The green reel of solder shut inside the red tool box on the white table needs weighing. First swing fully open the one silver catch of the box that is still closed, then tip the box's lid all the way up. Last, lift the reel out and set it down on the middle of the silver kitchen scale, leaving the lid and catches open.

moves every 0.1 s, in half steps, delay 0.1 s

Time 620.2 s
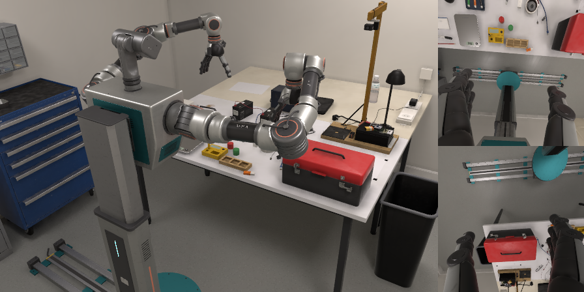C529 R562665586501600499417501556126t500425645i523574647m500574647r477574647e546643512 L489652706501600498582498443126t500576645i523426647m500426647r477426647e407609708

hold
B500499498
B500497492
B500494483
B500491474
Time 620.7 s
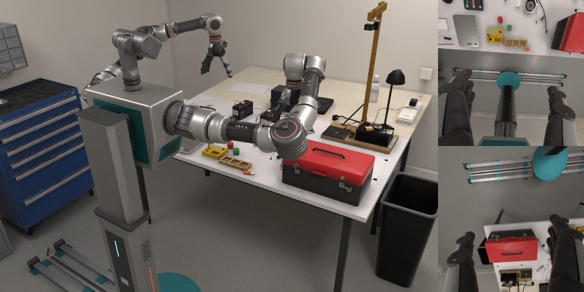C529 R562665582501600499419502558126t500425645i523574647m500574647r477574647e545643508 L493652704501600498581498441126t500576645i523426647m500426647r477426647e411609707

B500489466
B501486458
B502483451
B502480445
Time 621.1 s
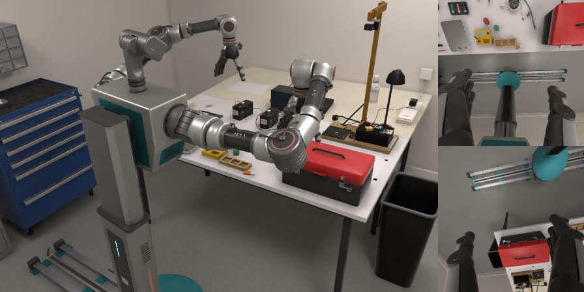C529 R566665558501600499427501568126t500425645i523574647m500574647r477574647e539643487 L512652688501600498572498431126t500576645i523426647m500426647r477426647e431609702

B503478439
B505476434
B507474429
B508472426
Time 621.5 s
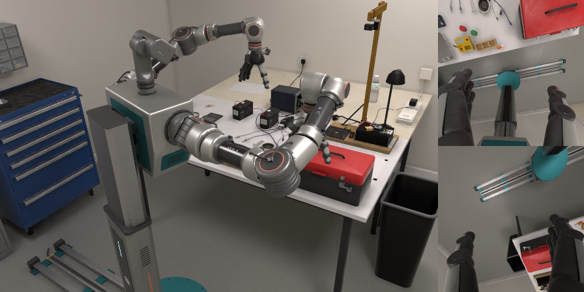C529 R567665521501600499442501581126t500425645i523574647m500574647r477574647e526643457 L541652659500600498557498418126t500576645i523426647m500426647r477426647e464609689

B510472423
B513472421
B514472420
B516473420
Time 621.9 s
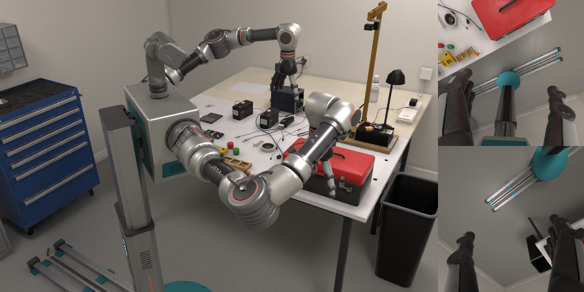C529 R561665479501600499463501593126t500425645i523574647m500574647r477574647e506642426 L569652619500600498535498406126t500576645i523426647m500426647r477426647e502609667

B517475421
B518477422
B519479425
B519481429
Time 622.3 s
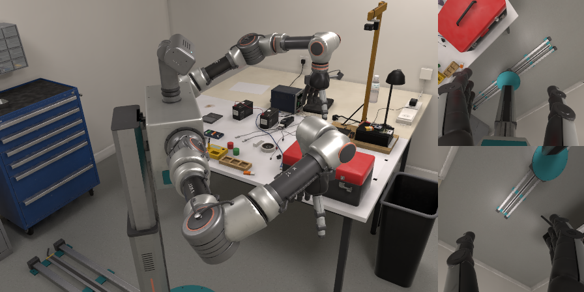C529 R547665442501600499487501599126t500425645i523574647m500574647r477574647e480642405 L588652577499600498512498401126t500576645i523426647m500426647r477426647e535609639

B518484433
B517486438
B516488444
B515491451
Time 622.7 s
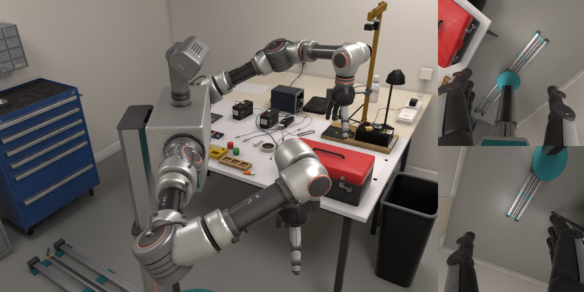C529 R530665418500600499506501600126t500425645i523574647m500574647r477574647e458642395 L597652542499600499492499400126t500576645i523426647m500426647r477426647e556609614

B512493458
B510494465
B508496473
B505497481
